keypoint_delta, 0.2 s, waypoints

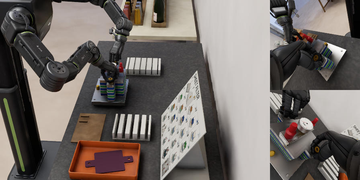R -138 932 1498, -1 100 1, 98 1 21, 19, tips -3 23 102, 21 49 104, 8 61 105, -8 34 47, -18 35 43. L -118 930 1654, 1 100 0, 43 0 90, 25, tips 17 -21 104, 19 -60 106, 3 -58 105, -8 -35 47, -18 -34 43. Base. Camera 1882, -1 56 83, 100 1 0

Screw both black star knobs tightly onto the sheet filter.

R503498493520501504488501490t518530488i497491496m496480492r500500500l500500499 L499500500494500485500499516t496469487i499522492m502516493r499499499l500499500 B500500500
